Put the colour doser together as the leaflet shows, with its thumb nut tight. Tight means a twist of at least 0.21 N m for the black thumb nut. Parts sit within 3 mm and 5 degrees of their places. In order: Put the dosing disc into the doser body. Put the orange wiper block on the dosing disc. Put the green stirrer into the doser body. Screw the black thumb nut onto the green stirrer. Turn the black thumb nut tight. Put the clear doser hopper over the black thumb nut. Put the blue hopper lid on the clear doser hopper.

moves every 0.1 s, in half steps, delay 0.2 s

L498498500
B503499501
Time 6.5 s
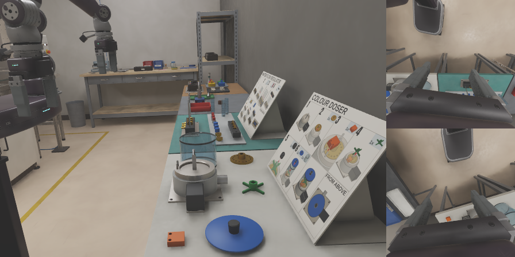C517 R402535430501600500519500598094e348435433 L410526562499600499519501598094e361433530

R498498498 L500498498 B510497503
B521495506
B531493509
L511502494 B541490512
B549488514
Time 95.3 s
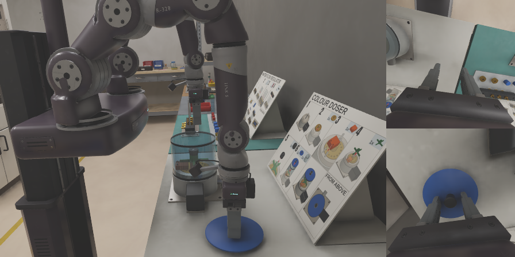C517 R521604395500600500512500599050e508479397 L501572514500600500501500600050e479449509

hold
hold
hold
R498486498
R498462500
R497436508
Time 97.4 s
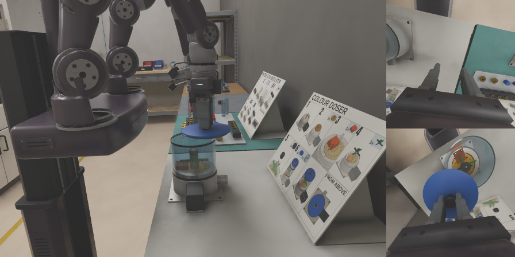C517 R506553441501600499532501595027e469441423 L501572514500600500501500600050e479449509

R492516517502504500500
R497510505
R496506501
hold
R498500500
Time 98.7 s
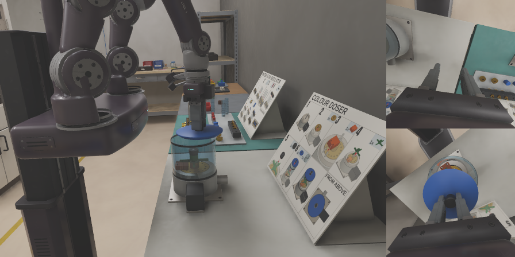C517 R503557451500600500537500593027e471443428 L501572514500600500501500600050e479449509

hold
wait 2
R487498510
R476500519
R475500522
R478500517
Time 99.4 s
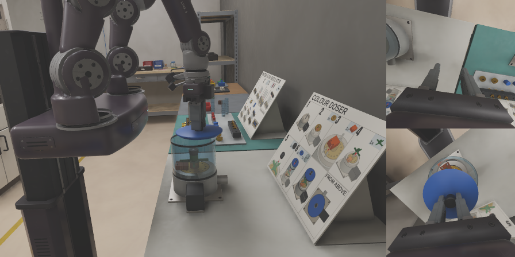C517 R501557452500600499537500593027e470443429 L501572514500600500501500600050e479449509

R487504508
R494510501
R498512498
R500512498
R498512498
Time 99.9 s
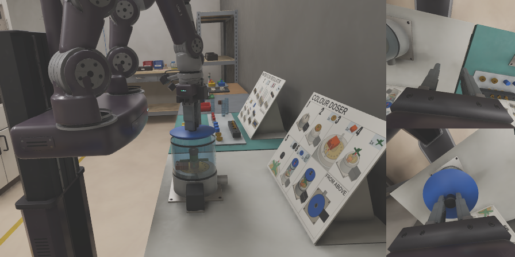C517 R498559455500600499537500593027e469444431 L501572514500600500501500600050e479449509

R498512498
R498510498
R498508498
R498504498
hold
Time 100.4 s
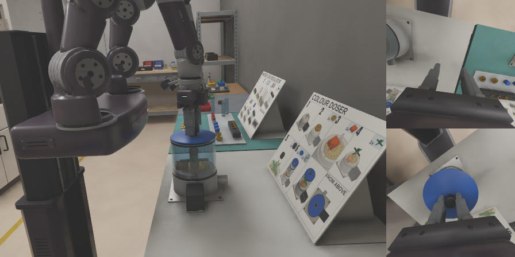C517 R498563455500600500537500593027e472446433 L501572514500600500501500600050e479449509

hold
R498502498498500500523
hold
R498500498
hold
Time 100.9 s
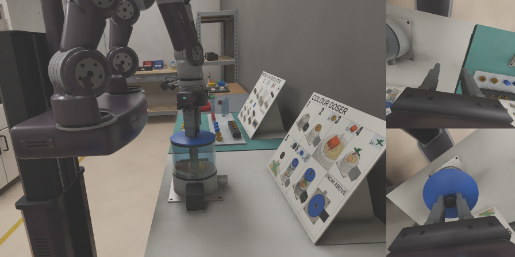C517 R498564455500600500537500593050e472447433 L501572514500600500501500600050e479449509

R498486498
R498464498
R498448486
R500442468500498502500
R500446441500494502500
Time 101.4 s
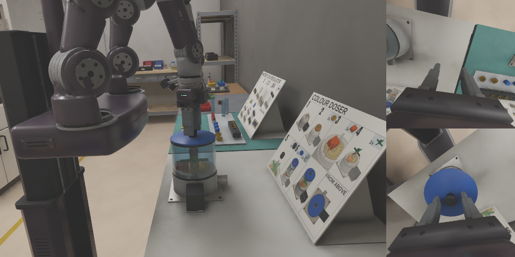C517 R498560455500600500537500593050e470445431 L501572514500600500501500600050e479449509

R500460417500492500500
R502472401500492500500
R502476397500490500500
R502478397498490500500
R501482395496490501500
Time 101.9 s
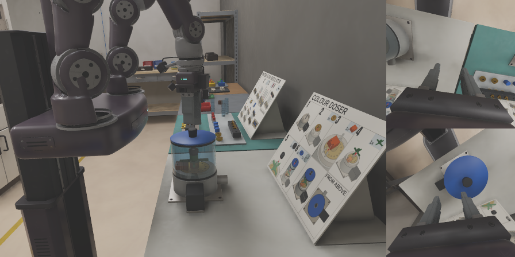C517 R499548435500600501531499595050e460436414 L501572514500600500501500600050e479449509

R501484403496492501500
R501486421498494500500
R500490445498494500500
R498496474
hold
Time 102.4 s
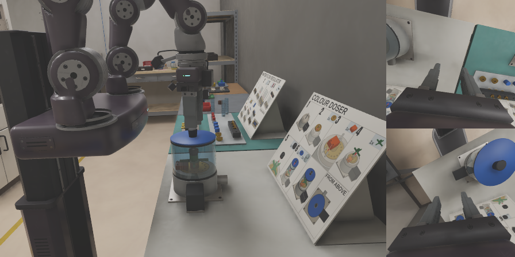C517 R500543411500600502524498597050e455434406 L501572514500600500501500600050e479449509

hold
hold
hold
hold
hold
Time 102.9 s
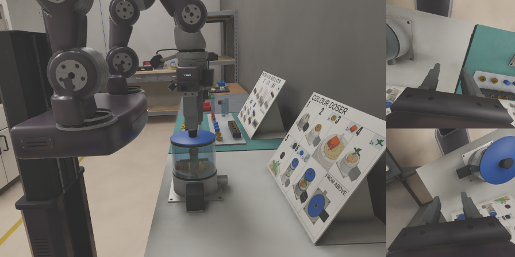C517 R500543410500600500523500597050e455434406 L501572514500600500501500600050e479449509

hold
hold
hold
hold
hold
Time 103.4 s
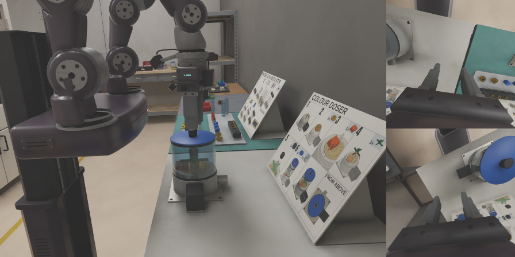C517 R500543410500600500523500597050e455434406 L501572514500600500501500600050e479449509

hold
hold
hold
hold
hold
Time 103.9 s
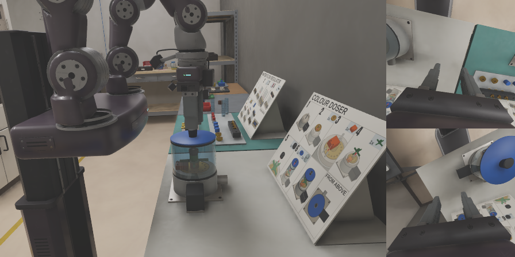C517 R500543410500600500523500597050e455434406 L501572514500600500501500600050e479449509

done
